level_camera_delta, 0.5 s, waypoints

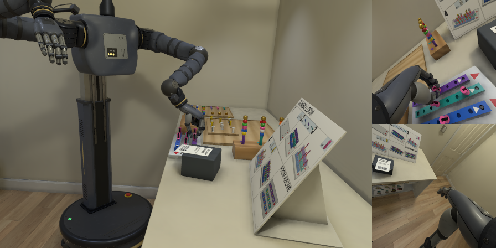R -396 59 881, 0 100 0, 59 0 -81, 96, tips 15 -30 113, 21 123 113, 4 124 114, -13 124 110, -29 118 91. L 50 351 1130, 2 100 -1, -100 2 -4, 3, tips 15 -36 124, 24 -54 126, 6 -55 126, -10 -42 56, -22 -41 51. Base. Camera 410, 1 26 97, 100 -4 0

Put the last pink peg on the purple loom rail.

R500500500t500500500i500500500m500499500r500500500l500501499 L500500500500500500509t500504500i500495500m500495500r500500500l501500500 B500500500
